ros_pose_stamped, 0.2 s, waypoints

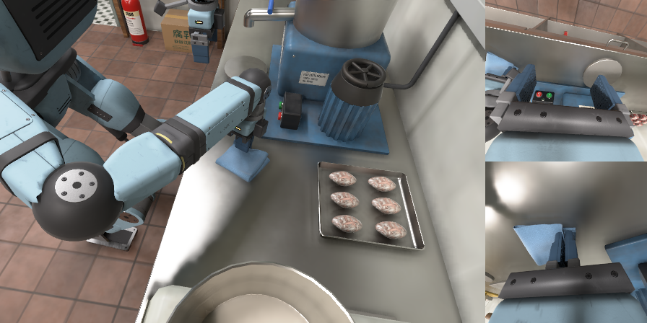R 588 -146 20, -6 -13 -99, 40 91 -14, 3. L 457 38 173, 0 0 -100, 0 100 0, 94. Camera 625 -619 576, -5 60 -80, 99 14 5
right_pose: {position: {x: 0.5883, y: -0.1456, z: 0.0195}, orientation: {x: -0.206, y: -0.976, z: 0.070, w: 0.017}}
right_gripper: {position: 0.0034}
left_pose: {position: {x: 0.4572, y: 0.0380, z: 0.1735}, orientation: {x: 0.000, y: 1.000, z: 0.000, w: 0.000}}
left_gripper: {position: 0.0940}

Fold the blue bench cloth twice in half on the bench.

right_pose: {position: {x: 0.5883, y: -0.1456, z: 0.0196}, orientation: {x: -0.205, y: -0.976, z: 0.071, w: 0.017}}
right_gripper: {position: 0.0031}
